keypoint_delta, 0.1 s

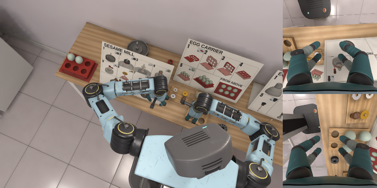R 279 1091 262, 0 100 0, 43 0 90, 47, tips 18 -31 131, 19 32 131, -19 32 131, -19 -32 131. L 88 1088 344, 0 100 0, -90 0 43, 46, tips 19 31 131, 19 -32 132, -19 -31 131, -19 31 131. Base. Camera 1235, 0 95 33, 100 0 0

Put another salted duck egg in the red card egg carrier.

R512500505t500500500i500501500m500500500r500500500 L506500499504500498495500501t500500500i500500500m500500500r500500500 B500500500
